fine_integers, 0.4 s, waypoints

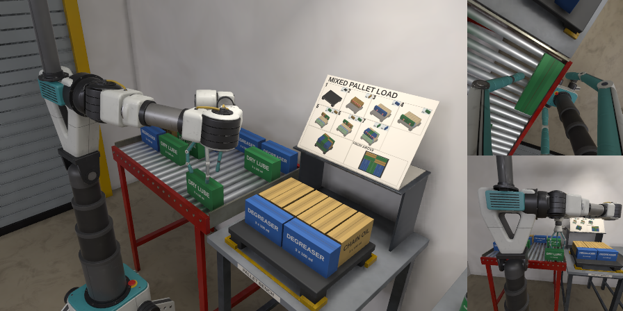R 340 -298 957, -5 0 -100, -99 15 5, 102, tips 0 -57 200, 50 28 200, -50 29 199. Base. Camera -514 -1198 1674, 67 59 -46, 66 -75 0
34032,-29795,95671,20222,-23552,-550,10191,0,-5750,19954,4961,2833,19966,-4974,2872,19944,0,0,0

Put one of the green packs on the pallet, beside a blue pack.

34080,-27461,95356,20118,-23637,-571,10224,0,-5792,19955,5025,2923,19958,-5003,2893,19944,-3,-2,0
